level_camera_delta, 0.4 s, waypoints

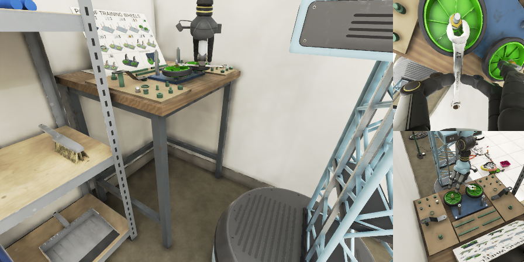R 29 137 816, 1 99 16, 5 -16 99, 9, tips 0 -19 158, 30 95 176, 0 14 161, -30 95 176. Base. Camera 1012, 2 49 87, 100 -3 0

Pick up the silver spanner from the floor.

R496500499500500500491t500508496i500500500m500487493r500501500
